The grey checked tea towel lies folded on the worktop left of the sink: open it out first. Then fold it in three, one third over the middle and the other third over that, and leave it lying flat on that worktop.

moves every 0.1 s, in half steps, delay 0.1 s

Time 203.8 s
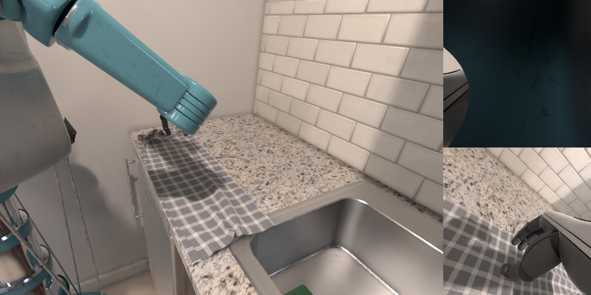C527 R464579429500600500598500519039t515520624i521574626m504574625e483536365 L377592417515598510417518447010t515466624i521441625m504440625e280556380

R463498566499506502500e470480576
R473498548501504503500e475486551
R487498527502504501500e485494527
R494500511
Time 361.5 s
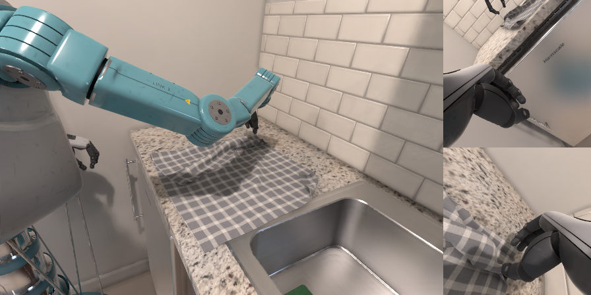C527 R530585455519598509470497595035t515522624i521571625m504571625e493548370 L385617429516598507410518459010t515466624i521441625m504440625e287583392

R508522501501486496500
R513534500502480494500
R515540501502478494500
R510538501502482494500
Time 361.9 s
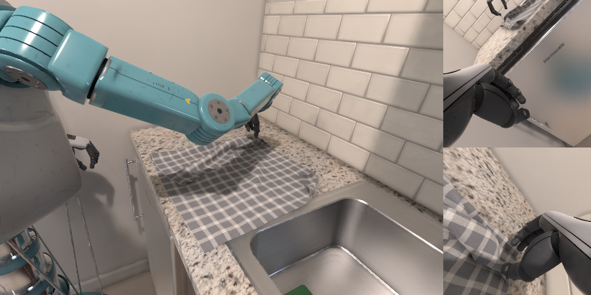C527 R531588455520597511464497593035t515522624i521571625m504571625e493548372 L385617429516598507410518459010t515466624i521441625m504440625e287583392

R506532500501490496500
R502526501
R500522500
R500512500
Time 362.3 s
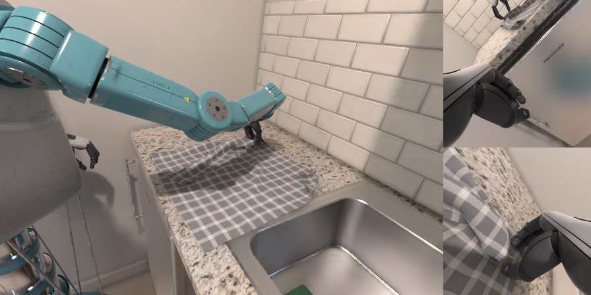C527 R533595456521597514454497589035t515522624i521571625m504571625e491547375 L385617429516598507410518459010t515466624i521441625m504440625e287583392

hold
R500500500
hold
Rt500503500i500498500m500497500
Rt500505500i500495500m500495500
Rm500495500
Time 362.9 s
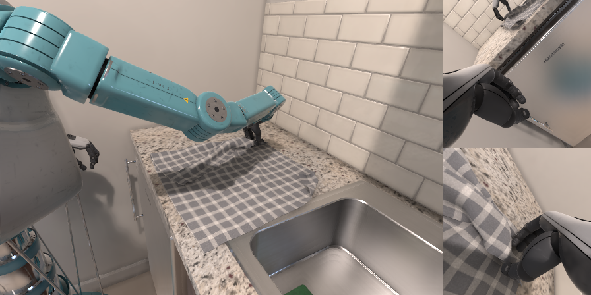C527 R533598456522597514454497589032t515523624i521570625m504570625e491548375 L385617429516598507410518459010t515466624i521441625m504440625e287583392

Rt500504500i500495500m500495500
Rt500504500i500495500m500495500
Rt500504500i500495500m500495500
Rt500504500i500495500m500495500
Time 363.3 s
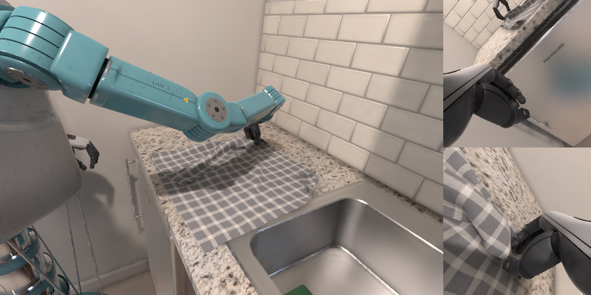C527 R533598456522597514454497589020t515528624i521564625m504564625e491548375 L385617429516598507410518459010t515466624i521441625m504440625e287583392

Rt500504500i500495500m500495500
Rt500504500i500495500m500495500
Rt500504500i500495500m500495500
Rt500504500i500495500m500495500
